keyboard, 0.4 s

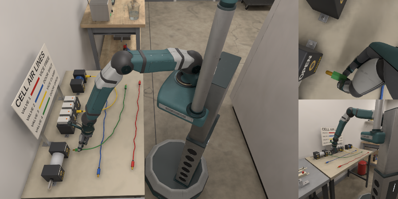R -373 1055 553, -37 67 -65, 6 71 70, 4, tips 15 33 124, 16 59 125, 7 45 63. Base. Camera 1107, 1 75 66, 100 -1 0

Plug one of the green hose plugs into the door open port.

> a16 f3 s1 e1 x4 thumb 0 -5 2 index -1 5 2
